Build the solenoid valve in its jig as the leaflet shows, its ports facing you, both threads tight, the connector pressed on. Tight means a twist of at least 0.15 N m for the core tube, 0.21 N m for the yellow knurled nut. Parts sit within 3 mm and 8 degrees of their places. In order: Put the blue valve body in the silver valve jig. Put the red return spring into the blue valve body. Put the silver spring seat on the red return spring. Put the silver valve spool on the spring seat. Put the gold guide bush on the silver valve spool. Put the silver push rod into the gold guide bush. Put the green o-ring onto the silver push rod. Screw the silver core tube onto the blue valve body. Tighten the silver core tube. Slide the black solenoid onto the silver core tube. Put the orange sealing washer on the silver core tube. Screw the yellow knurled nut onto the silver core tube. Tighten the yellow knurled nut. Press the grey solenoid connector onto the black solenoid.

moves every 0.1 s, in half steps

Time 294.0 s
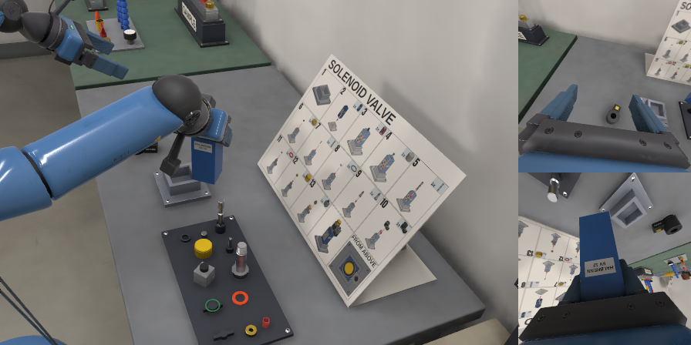C539 R487636446515572568402500522050e420594349 L434625495569558543548508412094e339593410

R436502558500448500500
R440508555502448498500
R441512551502448498500
R448516543500452500500
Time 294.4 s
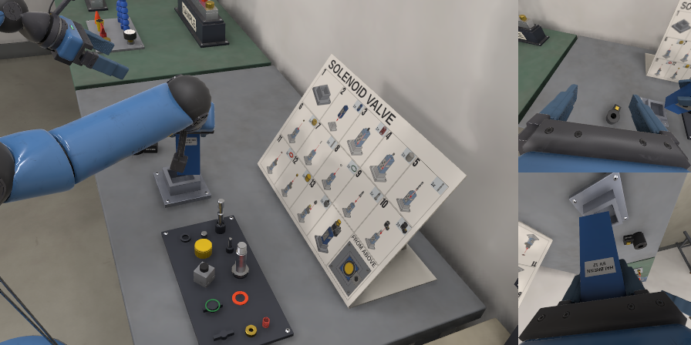C539 R474643458488572569401500483050e426591357 L434625495569558543548508412094e339593410

R456518535500456500500
R474516524500466498500
R488508513500480498500
R496494503500490498500
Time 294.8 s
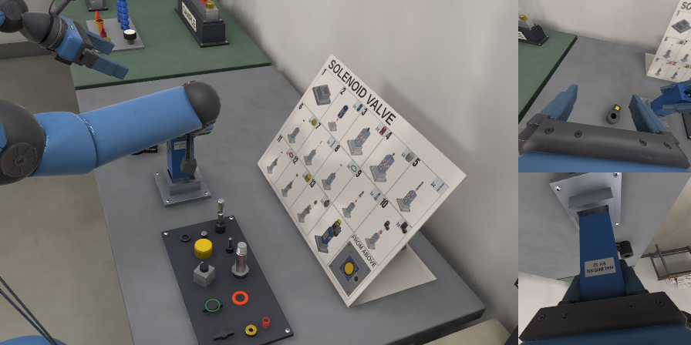C539 R468649463474572564407499463050e432587366 L434626495569558543548508412094e339593410

R500486500
hold
hold
hold
hold
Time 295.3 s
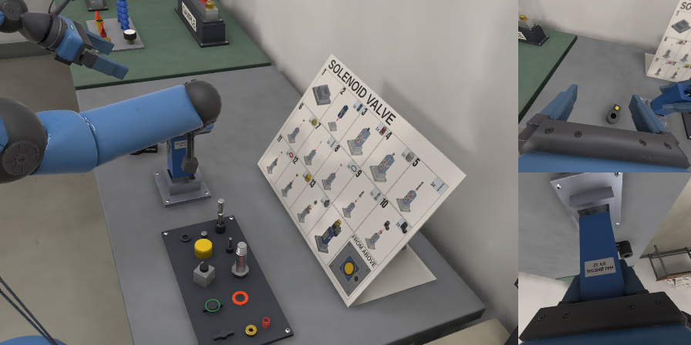C539 R468648463473572564407500462050e433586366 L434625495569558543548508412094e339593410

hold
hold
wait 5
R497488496
hold
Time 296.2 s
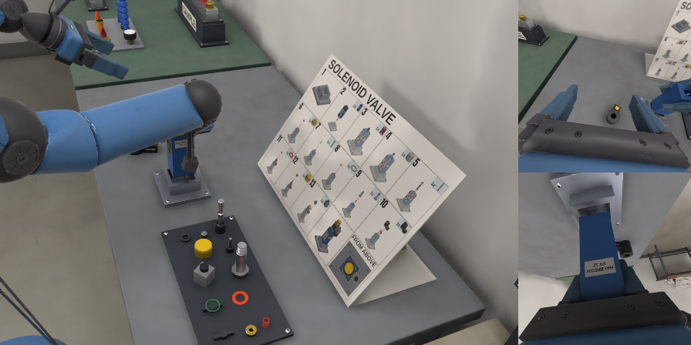C539 R468648463473572564407500462050e433586366 L434625495569558543548508412094e339593410

hold
hold
R499492494
R499496494498500498500
R499498494
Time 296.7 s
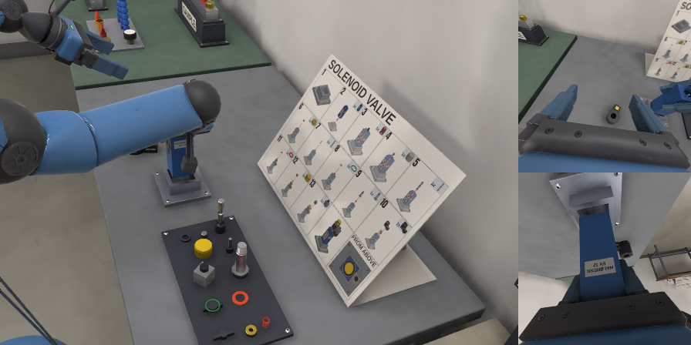C539 R468649463474572564407500462050e433586366 L434625495569558543548508412094e339593410

R499500496
R499500496
R499500496
R499500496
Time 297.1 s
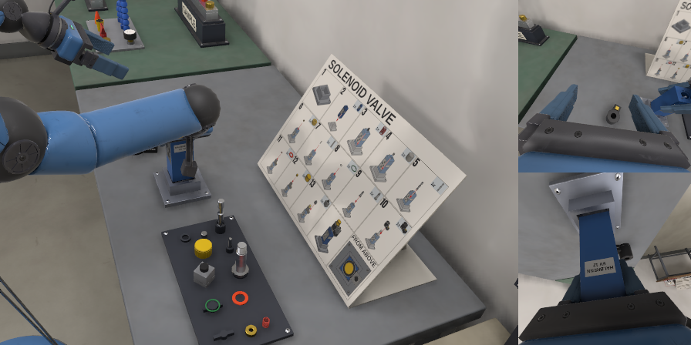C539 R468651462474572564407500462050e433586366 L434625495569558543548508412094e339593410

R499502496
R499502496
R499502496
R499500496
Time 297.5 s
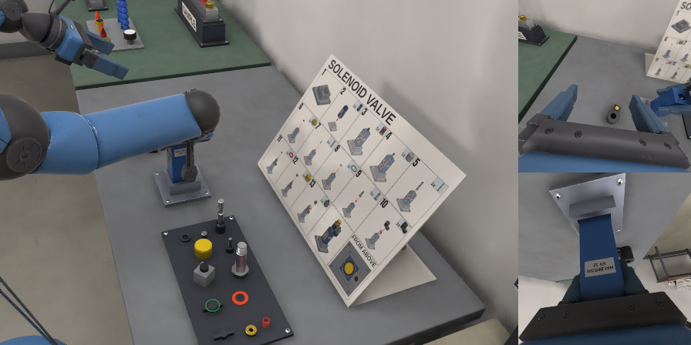C539 R468654462474572564407500462050e433585367 L434625495569558543548508412094e339593410

R499502496
R497502496
R497500496
R499500496
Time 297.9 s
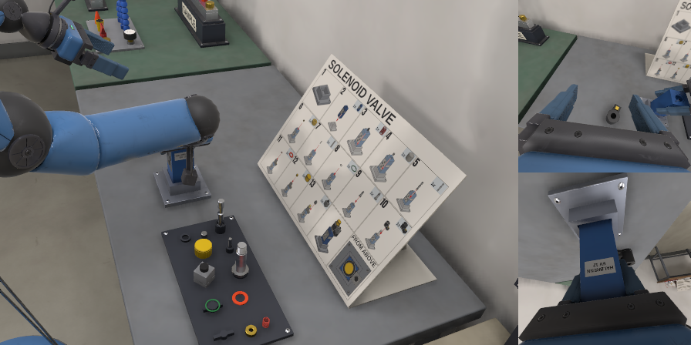C539 R468656462474572564407500462050e434585368 L434625495569558543548508412094e339593410

R499502496
R499502496
R497498496
hold
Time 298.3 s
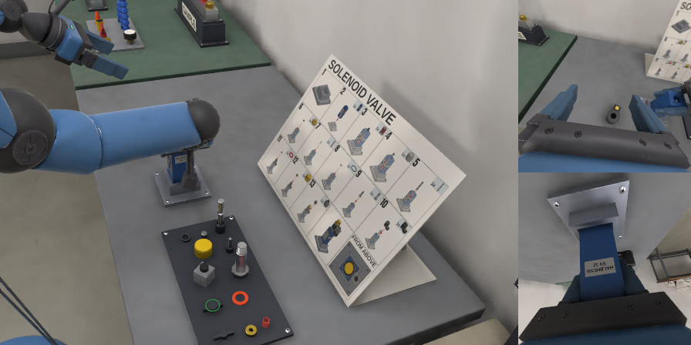C539 R468658462474572564407500462050e435584369 L434625494569558543548508412094e339593410

hold
hold
R499490496
hold
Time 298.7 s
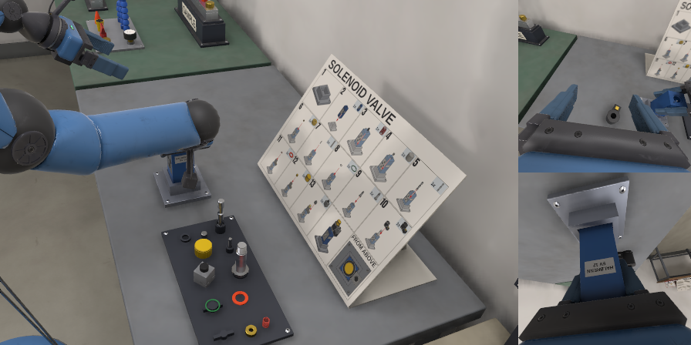C539 R468658462474572564407500462050e435585368 L434626495569558543548508412094e339593410

hold
hold
R499490494
hold
hold
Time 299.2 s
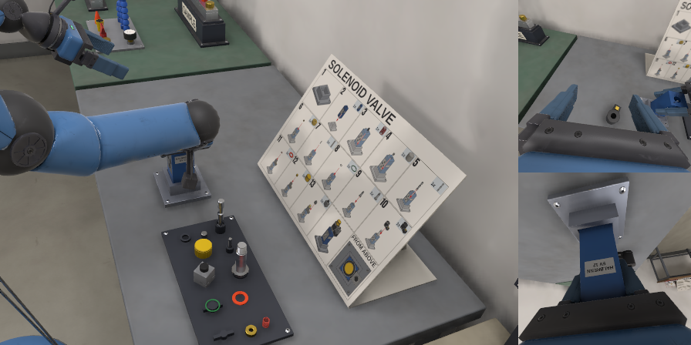C539 R468658462474572564407500462050e435585368 L434625495569558543548508412094e339593410

hold
R498498498500500500520
hold
hold
hold
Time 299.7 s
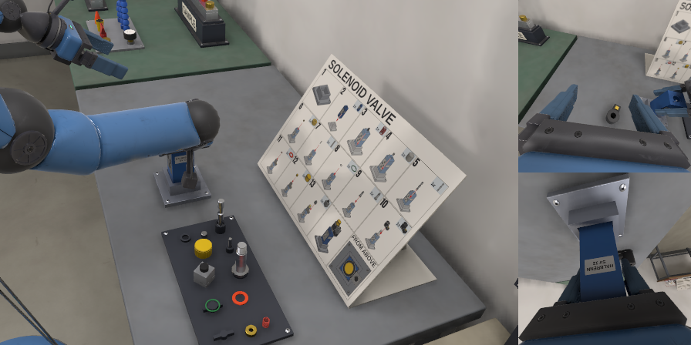C539 R468657462474571565407501462066e435584368 L433625494569558543548508412094e339593410

hold
hold
hold
hold
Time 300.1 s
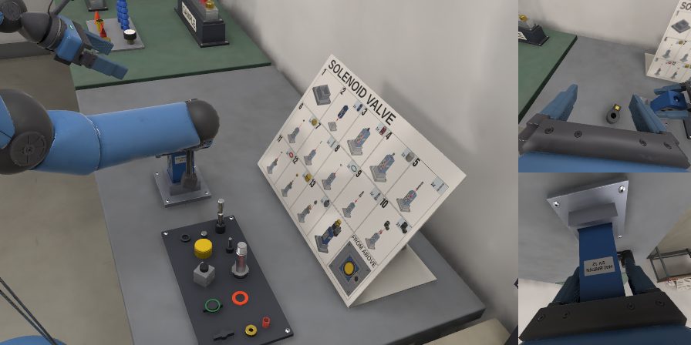C539 R468657462474572564407500462070e435584368 L434625494569558543548508412094e339593410

hold
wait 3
R500500500
hold
hold
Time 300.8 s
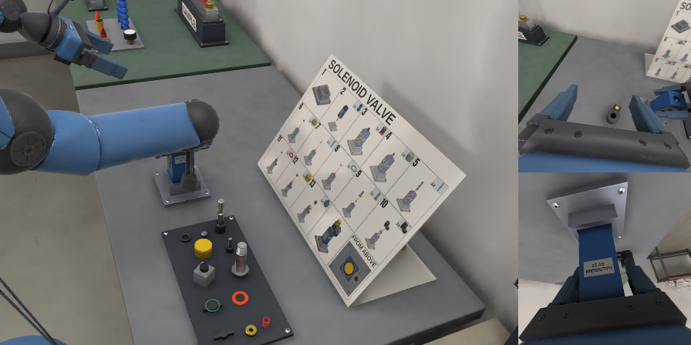C539 R468658462474572564407500462070e435584368 L434625494569558543548508412094e339593410

R500496500
R500482502
R500464502
R498438502
